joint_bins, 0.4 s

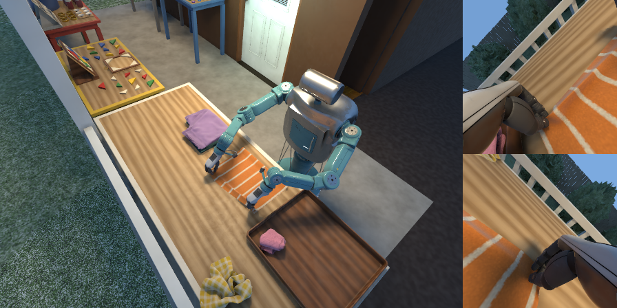R joints 88 12 -57 51 39 -69 34, 758 -145 817, -2 0 -100, 100 -1 -2, 4, tips 15 33 125, 21 53 126, 4 50 126. L joints 86 22 -59 70 41 -76 39, 724 163 840, 0 0 -100, -100 1 0, 0, tips 13 -37 124, 20 -50 125, 5 -51 125. Torso joints 161. Base. Camera 1207 539 1970, -41 -48 -77, -79 61 4

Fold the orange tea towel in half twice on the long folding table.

127 128 128 129 128 128 128 0 131 148 119 126 113 122 129 124 124 128 128 128 128 128 128 128 0 128 128 128 128 128 128 128 128 128 128 128 128 128
